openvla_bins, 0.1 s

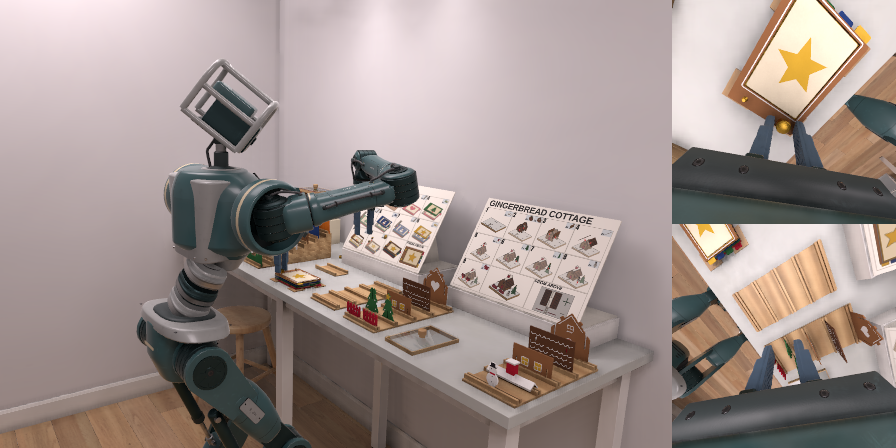R 82 19 1647, -2 98 20, 94 -5 34, 28. L -190 153 1908, -3 98 18, -51 14 -85, 27. Base. Camera 574, 3 -98 -20

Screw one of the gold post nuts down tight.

128 128 128 128 128 128 65 128 128 128 128 128 128 60 128 128 128
